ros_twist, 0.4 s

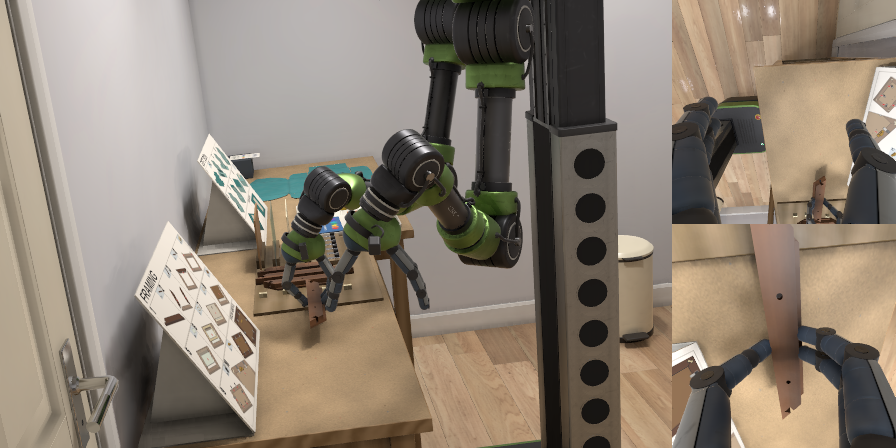R 462 96 862, -7 -1 -100, -100 -1 7, 24, tips 0 -20 145, 12 21 146, -12 21 146. L 358 496 997, 2 2 -100, 99 -14 2, 126, tips 0 75 145, 12 -74 147, -12 -74 147. Base. Camera 446 1768 1502, -3 -96 -28, -99 6 -11

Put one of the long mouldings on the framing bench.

right_twist: {linear: {x: 0.057, y: 0.102, z: -0.058}, angular: {x: 0.00, y: 0.02, z: 0.00}}
right_gripper: {position: 0.009}
right_thumb: {thumb_x: 0.000, thumb_y: 0.000, thumb_z: 0.000}
right_index: {index_x: 0.000, index_y: 0.000, index_z: 0.000}
right_middle: {middle_x: 0.000, middle_y: 0.000, middle_z: 0.000}
left_twist: {linear: {x: 0.001, y: 0.000, z: 0.000}, angular: {x: 0.00, y: 0.00, z: 0.00}}
left_gripper: {position: 0.126}
left_thumb: {thumb_x: 0.000, thumb_y: 0.000, thumb_z: 0.000}
left_index: {index_x: 0.000, index_y: 0.000, index_z: 0.000}
left_middle: {middle_x: 0.000, middle_y: 0.000, middle_z: 0.000}
cmd_vel: {linear: {x: 0.000, y: 0.000}, angular: {z: 0.000}}
